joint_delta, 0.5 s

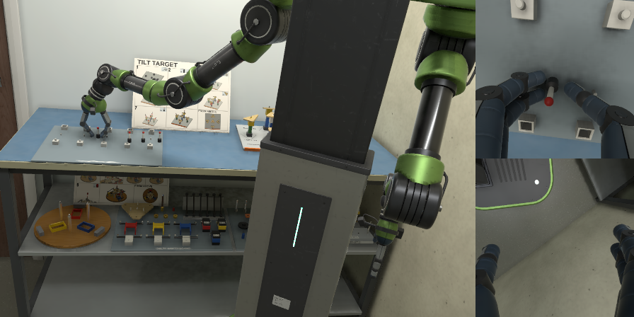R joints 0 -47 123 0 -104 0, 128 -220 758, 21 0 -98, 98 0 21, 126, tips 0 -75 146, 12 74 147, -12 74 147. L joints 78 40 51 -26 -66 -133, 179 871 876, 3 -6 -100, -50 86 -7, 21, tips 0 20 146, 12 -19 146, -12 -18 146. Torso joints 653. Base. Camera -1010 -96 1509, 86 28 -42, 36 -93 12

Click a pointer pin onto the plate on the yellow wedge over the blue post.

Ri500500500m500500500 L500500498499503502490t500495500i500504500m500505500
